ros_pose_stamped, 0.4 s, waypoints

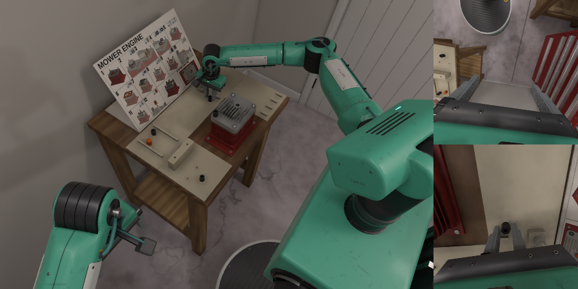R 671 -381 26, 0 1 -100, 99 12 0, 23. L 420 298 329, 0 0 -100, 0 100 0, 110. Base. Camera 181 337 971, 29 -47 -83, -82 -58 4
right_pose: {position: {x: 0.6714, y: -0.3815, z: 0.0259}, orientation: {x: -0.665, y: -0.747, z: -0.003, w: 0.001}}
right_gripper: {position: 0.0229}
left_pose: {position: {x: 0.4202, y: 0.2980, z: 0.3293}, orientation: {x: 0.000, y: -1.000, z: 0.000, w: 0.001}}
left_gripper: {position: 0.1100}
base: {forward: 0.0000, left: 0.0000, turn_left: 0.000}

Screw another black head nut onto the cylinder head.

right_pose: {position: {x: 0.6710, y: -0.3813, z: 0.0249}, orientation: {x: -0.665, y: -0.747, z: -0.002, w: 0.001}}
right_gripper: {position: 0.0002}
left_pose: {position: {x: 0.4200, y: 0.2981, z: 0.3293}, orientation: {x: 0.000, y: -1.000, z: 0.000, w: 0.000}}
base: {forward: 0.0001, left: 0.0000, turn_left: 0.000}
